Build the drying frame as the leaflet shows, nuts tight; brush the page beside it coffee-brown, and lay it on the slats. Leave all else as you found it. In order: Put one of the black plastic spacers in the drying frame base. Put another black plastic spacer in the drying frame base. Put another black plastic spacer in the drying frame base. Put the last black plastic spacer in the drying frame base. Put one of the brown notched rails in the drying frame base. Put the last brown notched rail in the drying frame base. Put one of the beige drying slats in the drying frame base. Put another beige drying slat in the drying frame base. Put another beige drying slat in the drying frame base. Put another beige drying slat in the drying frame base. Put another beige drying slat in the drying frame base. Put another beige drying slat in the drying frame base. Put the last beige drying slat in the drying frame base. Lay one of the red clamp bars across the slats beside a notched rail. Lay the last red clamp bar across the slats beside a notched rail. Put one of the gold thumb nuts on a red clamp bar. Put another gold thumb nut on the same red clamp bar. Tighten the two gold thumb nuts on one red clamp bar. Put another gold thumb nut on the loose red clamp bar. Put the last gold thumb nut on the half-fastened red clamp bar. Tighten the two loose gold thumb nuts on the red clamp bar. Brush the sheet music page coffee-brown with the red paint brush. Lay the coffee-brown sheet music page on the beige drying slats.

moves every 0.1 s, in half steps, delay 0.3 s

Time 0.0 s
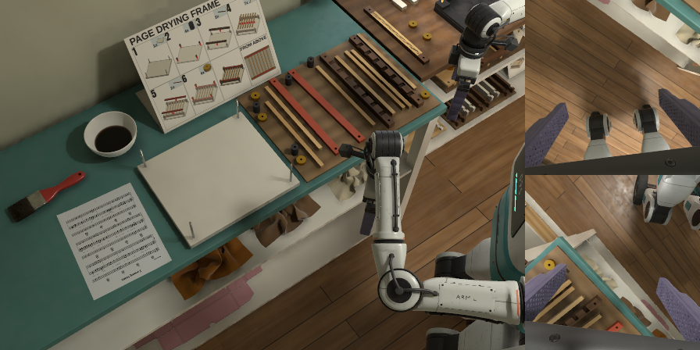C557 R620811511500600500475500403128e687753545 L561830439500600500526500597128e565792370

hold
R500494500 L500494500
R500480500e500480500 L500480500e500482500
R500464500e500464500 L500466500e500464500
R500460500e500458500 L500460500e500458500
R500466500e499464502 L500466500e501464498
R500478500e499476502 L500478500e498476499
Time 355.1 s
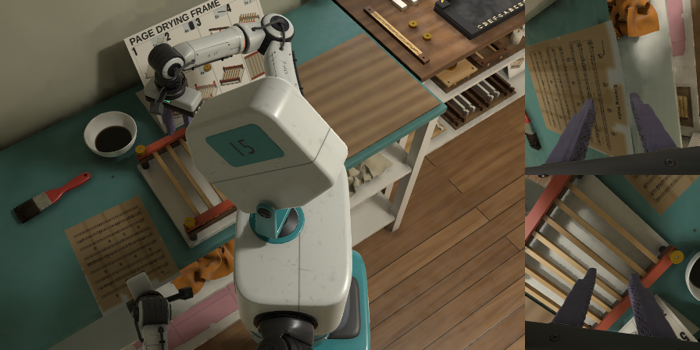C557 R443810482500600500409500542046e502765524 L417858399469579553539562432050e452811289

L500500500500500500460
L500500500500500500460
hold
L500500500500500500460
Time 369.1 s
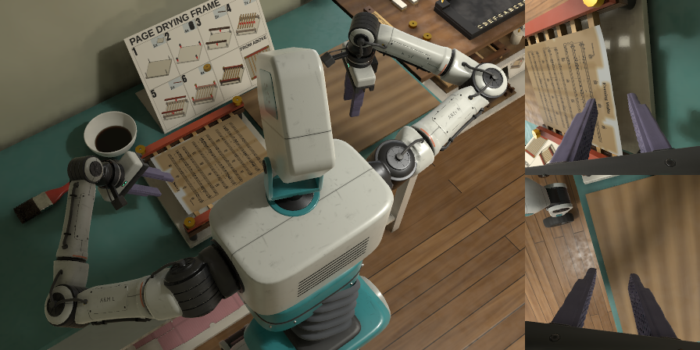C557 R553810505500600500480500598046e621765482 L429836461551579534434562457044e394804367

L448436466
L463454476
L480474487
hold
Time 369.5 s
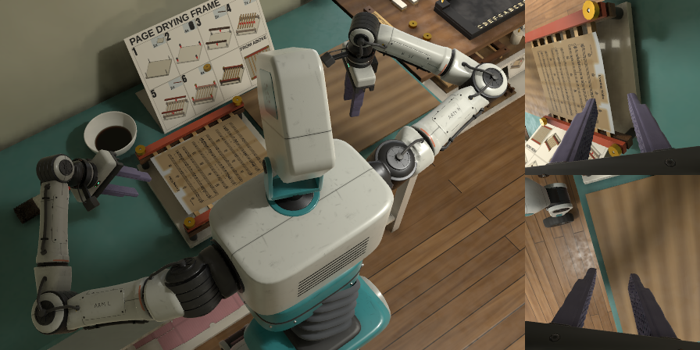C557 R553810505500600500480500598046e621765482 L417822453551579535434562457044e391797361

L498498499
hold
hold
hold
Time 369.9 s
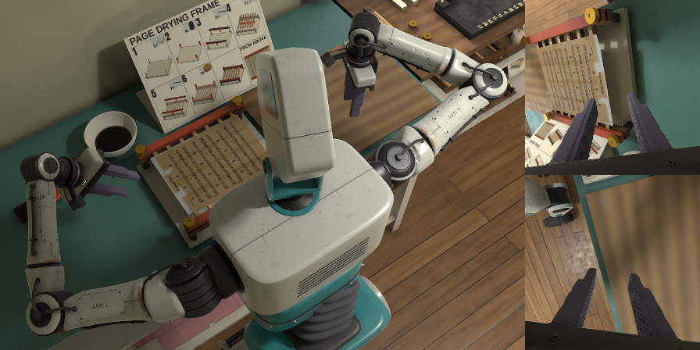C557 R553810505500600500480500598046e621765482 L413818451551579534434562457044e390794360

hold
hold
hold
hold
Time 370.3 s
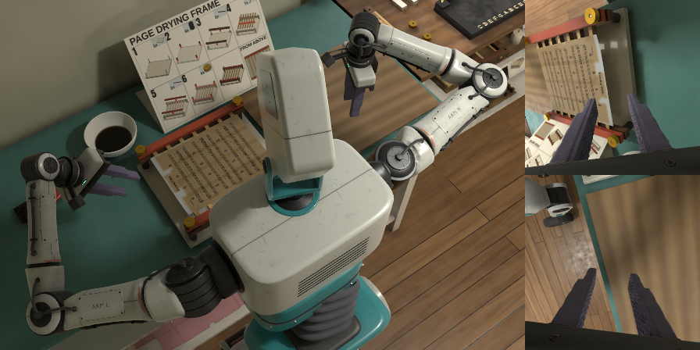C557 R553810505500600500480500598046e621765482 L413818451551579534434562457044e390794360

hold
hold
hold
hold
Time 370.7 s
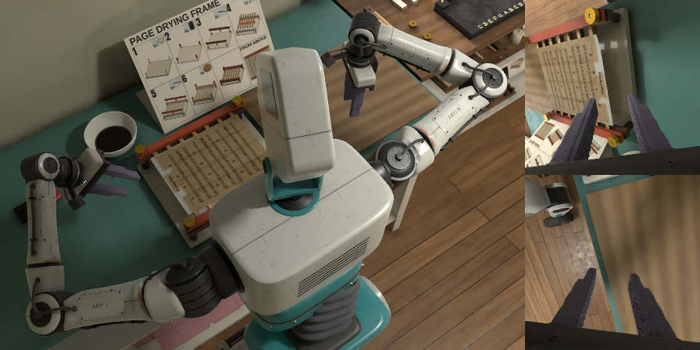C557 R553810505500600500480500598046e621765482 L413818451551579534434562457044e390794360

hold
hold
hold
hold
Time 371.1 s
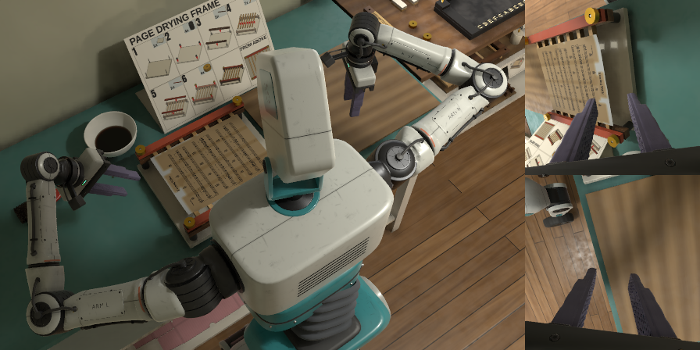C557 R553810505500600500480500598046e621765482 L413818451551579534434562457044e390794360

hold
hold
hold
hold
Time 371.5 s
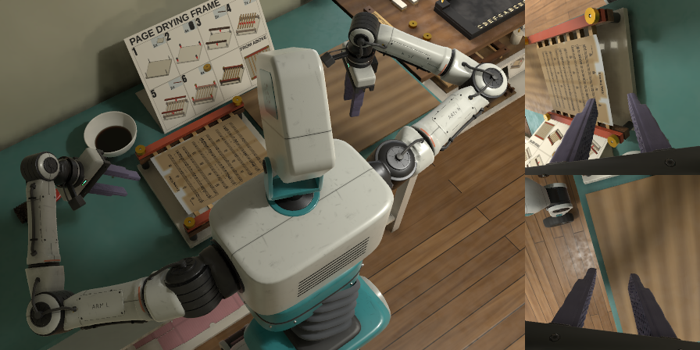C557 R553810505500600500480500598046e621765482 L413818451551579534434562457044e390794360

done
